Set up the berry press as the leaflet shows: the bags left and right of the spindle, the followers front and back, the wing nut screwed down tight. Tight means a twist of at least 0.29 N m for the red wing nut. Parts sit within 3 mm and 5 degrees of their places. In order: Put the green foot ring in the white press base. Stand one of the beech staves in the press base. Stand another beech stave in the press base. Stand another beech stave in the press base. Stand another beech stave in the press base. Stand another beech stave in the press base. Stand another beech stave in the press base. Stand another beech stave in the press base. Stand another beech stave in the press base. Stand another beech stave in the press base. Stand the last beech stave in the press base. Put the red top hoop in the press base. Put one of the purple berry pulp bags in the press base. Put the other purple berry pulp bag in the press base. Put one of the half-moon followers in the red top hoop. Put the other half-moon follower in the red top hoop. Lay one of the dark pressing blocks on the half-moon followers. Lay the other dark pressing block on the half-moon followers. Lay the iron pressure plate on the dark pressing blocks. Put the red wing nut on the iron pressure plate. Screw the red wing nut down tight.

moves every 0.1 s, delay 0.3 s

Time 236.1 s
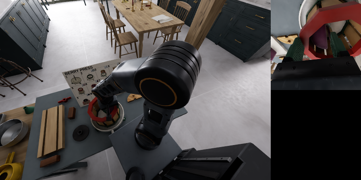C555 R465644315500600502408501460070e515535281

R506506516499500500500
R502512514
R500516508
R500517503
R500514500
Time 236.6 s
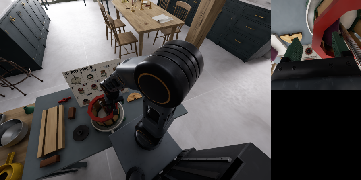C555 R471645322500600500408500460072e516535282

R500509500
R500506500
R500505500
R500504500
R500503500
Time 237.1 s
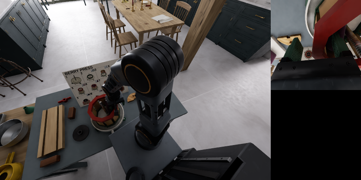C555 R471653324500600500408500460072e509536288

hold
hold
hold
hold
hold
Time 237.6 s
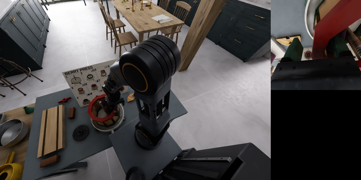C555 R470654324499600500408499460072e508536289

R500503501
R499503501
hold
R498503502
hold
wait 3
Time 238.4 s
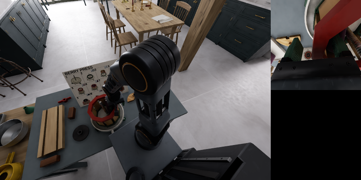C555 R470654324499600500408499460071e508536289

hold
hold
hold
R499503501
R499503500
R499503499
hold
R500503498
R500503498
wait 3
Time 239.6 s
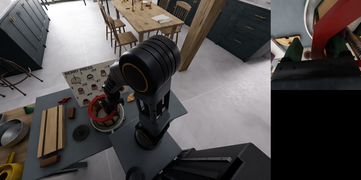C555 R470654323499600500408499460071e508536289

hold
hold
hold
R501503498
hold
hold
R501503498
R502503498
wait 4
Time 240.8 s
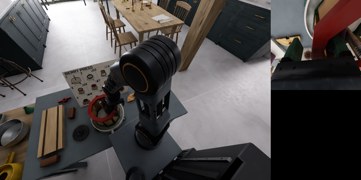C555 R470654323499600500408499460072e508536289

hold
R501501498
R500499499
R500493500
R499486501
R500481500
R500479500
R500483501
R500490501
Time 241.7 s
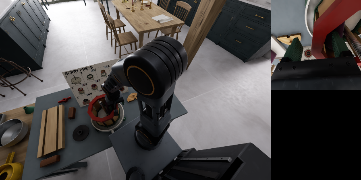C555 R470650323500600500408500460072e510536286

R500495500
R500498500
hold
R500500500
hold
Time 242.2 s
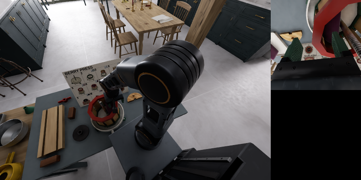C555 R470643323500600500408500460072e516535282

hold
R502503502
R504506505
R505510506
R504513506
R502515503
R501515501
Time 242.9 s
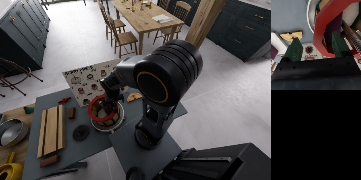C555 R471644324500600500408500460072e515535283

R500512500
R500508500
R500506500
R500505500
R501504500
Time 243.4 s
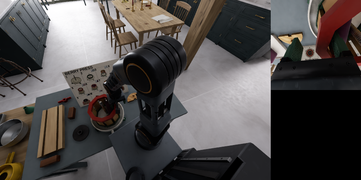C555 R472652326500600500408500460072e510536288

R501504500
R500505500
R501506500
R501506500
hold
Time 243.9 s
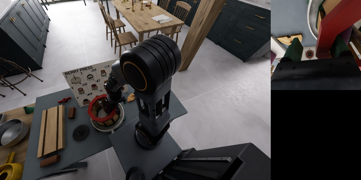C555 R472654326499600500408499460072e508536290

hold
hold
hold
R500506500
hold
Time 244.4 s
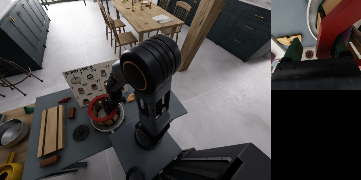C555 R472654326498600499408498460072e508536290

R499506501
hold
R498506502
hold
R497506502
R497506503
hold
R498506502
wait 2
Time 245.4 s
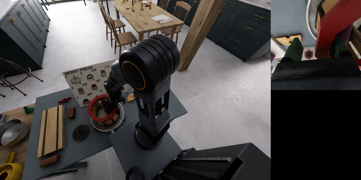C555 R471654326498600499408498460071e507537290

hold
hold
R497506503
R496506503
hold
R499506501
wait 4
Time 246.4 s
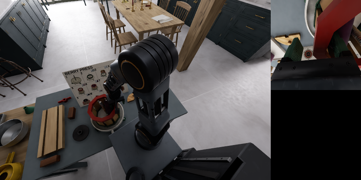C555 R470654327498600499408498460071e507537291

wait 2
R500506500
R501506499
R502506498
R503506497
R503506496
R504506496
R504506495
R504506495
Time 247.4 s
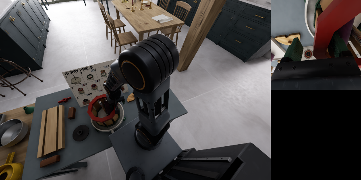C555 R470654326498600500408498460072e507537290

R504506495
R504506495
R504506495
hold
hold
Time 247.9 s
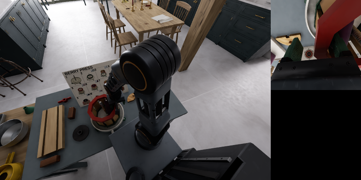C555 R471654326497600500408498461072e508536289

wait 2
R503506498
R502506499
hold
R502504500
R502502500
R502498500
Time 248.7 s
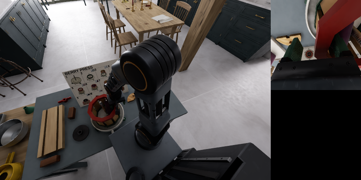C555 R471654326498600500408498461073e508536290

R502492499
R501485500
R500481500
R500480500
R500484500
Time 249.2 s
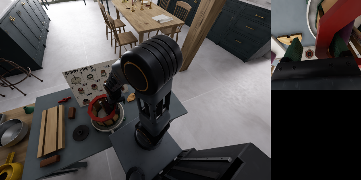C555 R472652326499600500408499460072e509536288

R500489500
R500494501
hold
R500500500
hold
